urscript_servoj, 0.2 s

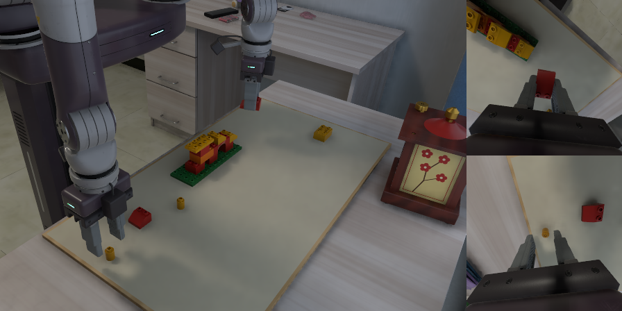R joints 15 32 49 95 -2 3 -14, 347 -269 57, 0 0 -100, -1 100 0, 37. L joints 5 22 42 116 -37 1 56, 315 214 117, 0 1 -100, -41 91 1, 31. Torso joints 742. Base. Camera 791 -567 583, -46 69 -57, 81 58 5
servoj([0.2703, 0.5589, 0.8579, 1.6651, -0.0386, 0.0606, -0.2432]) # right
rq_move(154) # right
servoj([0.0934, 0.3821, 0.7337, 2.0159, -0.6472, 0.0092, 0.9772]) # left
rq_move(171) # left
set_torso([0.742])
set_base([0.000, 0.000, 0.0000])

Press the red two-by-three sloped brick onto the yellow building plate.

servoj([0.2706, 0.5598, 0.8572, 1.6651, -0.0356, 0.0608, -0.2465]) # right
servoj([0.0020, 0.3618, 0.7531, 2.0161, -0.5255, 0.0120, 1.0866]) # left
rq_move(199) # left
